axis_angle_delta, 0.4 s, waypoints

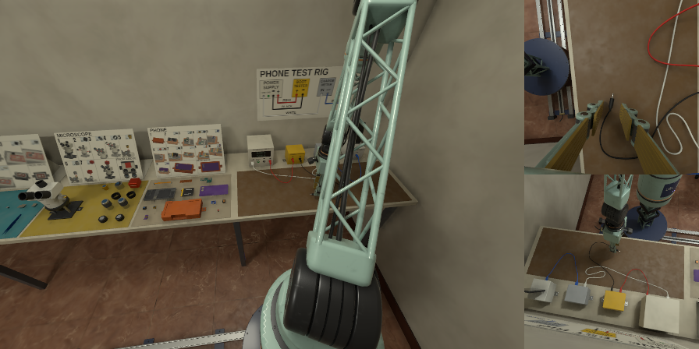R 342 -537 55, 0 0 -100, 66 -75 1, 42. Base. Camera 40 154 830, 53 -49 -69, -68 -73 0

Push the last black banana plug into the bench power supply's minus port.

position: 0.0 0.1 -2.3; rotation: 0.03 0.12 -0.99 1.9; gripper: 2.2
base: 0.0 0.0 0.0
